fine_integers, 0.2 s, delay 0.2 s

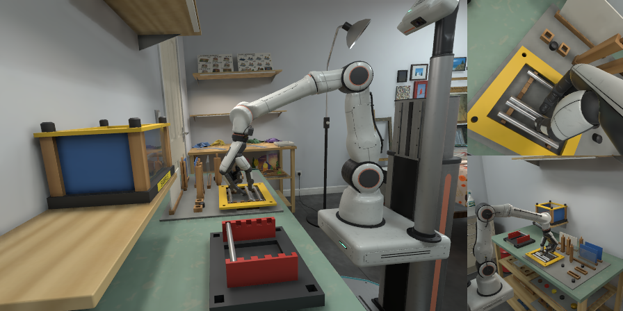R 496 -62 45, -46 1 -89, 89 -1 -46, 1, tips 21 50 176, 23 83 178, 9 62 105, -14 57 94, -30 55 85. Base. Camera 599 813 342, -7 -98 -18, -100 8 -5
49566,-6198,4458,-19617,-19480,4688,134,2133,5023,17627,2277,8348,17811,898,6226,10535,-1427,5732,9413,-2993,5529,8458,0,0,0

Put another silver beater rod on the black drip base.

49576,-6245,4016,-19627,-19486,4677,126,2141,5056,17633,2261,8294,17806,900,6165,10483,-1429,5738,9410,-2971,5528,8439,2,4,0
